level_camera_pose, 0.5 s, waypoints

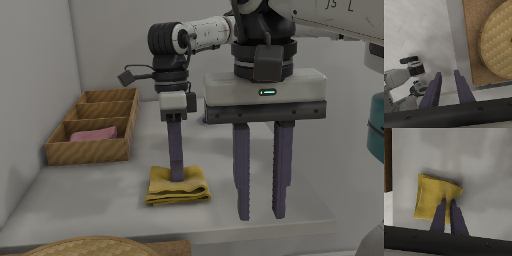R -45 350 716, 1 99 -14, -8 14 99, 11. L 73 261 434, 0 100 0, -100 0 -3, 32. Base. Camera 373, -2 34 94, 100 5 0
R489587429501599486492514599011 L518565359500600500400500497032 B500500500

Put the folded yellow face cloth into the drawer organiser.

R488559435500600500477500597006
